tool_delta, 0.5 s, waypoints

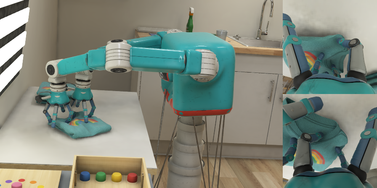R -204 581 1619, -1 100 1, 94 0 33, 47, tips 0 -30 124, 96 0 108, 0 30 124, -96 0 109. L -284 581 1541, 5 100 -1, -100 5 1, 50, tips 0 31 123, 96 0 108, 0 -32 123, -96 0 109. Base. Camera 1343, 2 28 96, 100 -8 0

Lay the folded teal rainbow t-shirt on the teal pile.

R499500508500500500501t500500500i501500499m500500500r499500499 L500501509500500500501t500501500i500500500m500500500r500500499 B500500500
